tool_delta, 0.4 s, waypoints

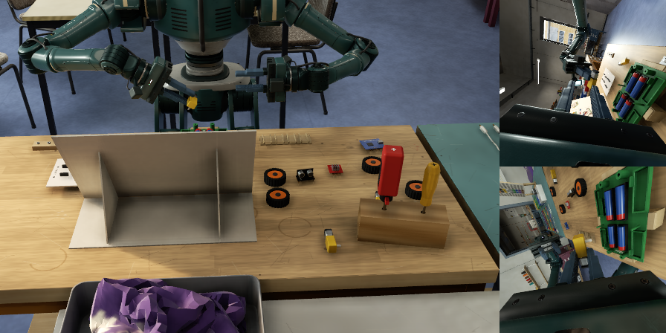R -165 666 1393, 85 53 5, -53 85 -3, 18. L -27 633 1422, -100 0 -6, 0 100 0, 30. Base. Camera 844, 0 54 84, 100 0 0

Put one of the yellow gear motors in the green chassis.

R520513507465500500494 L497500490500500500500 B500500500
